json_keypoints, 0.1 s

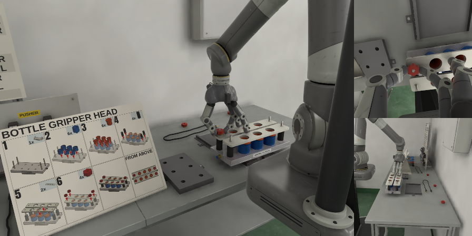R 422 23 130, 0 0 -100, -28 -96 0, 25, tips 0 -25 175, 30 95 176, 0 24 178, -30 95 176. Base. Camera -267 625 524, 80 -48 -36, -53 -85 -4
{"arm": {"points": [421.5, 22.6, 250.3, 428.2, 44.3, 130.4, 415.8, 0.9, 130.3], "thumb": [0.0, -24.7, 175.3], "index": [30.3, 94.8, 176.5], "middle": [0.0, 23.7, 178.0], "ring": [-30.3, 94.7, 176.3]}, "base": [0.0, 0.0, 0.000]}

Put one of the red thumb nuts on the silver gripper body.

{"arm": {"points": [421.2, 22.9, 249.2, 431.2, 34.4, 129.2, 411.6, 11.0, 129.2], "thumb": [0.0, -14.6, 171.8], "index": [30.3, 94.4, 176.6], "middle": [0.0, 6.6, 171.9]}}
